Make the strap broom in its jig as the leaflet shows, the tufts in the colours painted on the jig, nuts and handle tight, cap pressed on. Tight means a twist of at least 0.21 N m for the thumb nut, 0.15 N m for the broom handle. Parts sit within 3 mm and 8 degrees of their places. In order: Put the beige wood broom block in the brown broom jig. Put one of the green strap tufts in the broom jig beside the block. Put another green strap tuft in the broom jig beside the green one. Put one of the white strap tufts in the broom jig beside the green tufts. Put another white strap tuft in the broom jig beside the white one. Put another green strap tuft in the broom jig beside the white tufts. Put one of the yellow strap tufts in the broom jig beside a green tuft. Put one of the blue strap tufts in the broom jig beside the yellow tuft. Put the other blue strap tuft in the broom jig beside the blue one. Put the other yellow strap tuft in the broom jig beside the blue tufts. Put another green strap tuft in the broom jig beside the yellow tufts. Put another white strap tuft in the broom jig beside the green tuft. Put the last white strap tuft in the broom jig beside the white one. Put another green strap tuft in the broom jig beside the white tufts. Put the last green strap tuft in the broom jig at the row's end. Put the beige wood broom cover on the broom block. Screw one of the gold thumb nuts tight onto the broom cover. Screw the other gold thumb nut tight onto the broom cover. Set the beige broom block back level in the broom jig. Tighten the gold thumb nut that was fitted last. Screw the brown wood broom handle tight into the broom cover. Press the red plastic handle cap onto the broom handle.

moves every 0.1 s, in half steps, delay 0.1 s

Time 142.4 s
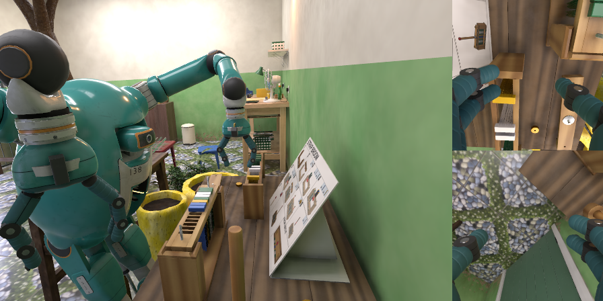C516 R444553330500600500581500558083t500449645i512550647m488550647e369488327 L508570461501600500401501516058t500538646i512463647m488463647e490489530

L558512578499500502500
L545530562
L530548542
L515554520
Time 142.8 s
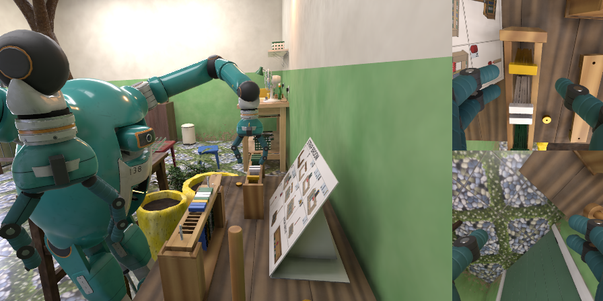C516 R444553330500600500581500558083t500449645i512550647m488550647e370488327 L517575473500600499401500516058t500538646i512463647m488463647e489492539

L505554504
L498548499e509516489
L500540500
L500528500
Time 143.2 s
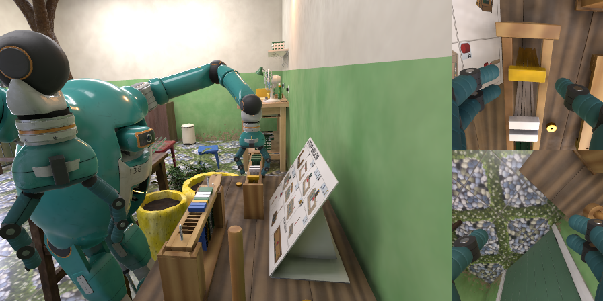C516 R444553330500600500581500558083t500449645i512550647m488550647e370488327 L519587475500600499401500516058t500538646i512463647m488463647e491498538

L500520500
hold
L500504500
L500500500
